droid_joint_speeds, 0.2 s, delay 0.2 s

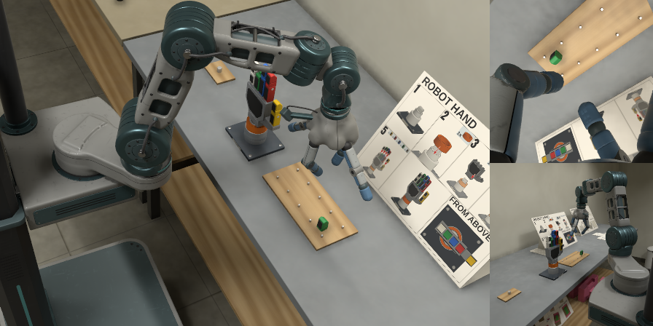R joints 52 -26 11 97 -1 67 -35, 514 -304 1044, 8 -4 -100, 98 17 8, 30, tips 0 -25 158, 123 0 139, 0 25 157, -124 0 138. Torso joints 594. Base. Camera -135 -1031 2044, 35 58 -73, 90 -43 9

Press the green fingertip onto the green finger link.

[0.02, 0.07, 0.43, 0.06, -0.01, -0.40, -0.08, 0.81, 0.000, 0.000, 0.000, 0.000, 0.000, 0.000, 0.000, 0.000, 0.000, 0.000, 0.000, 0.000, 0.000, 0.000, 0.000, 0.00]
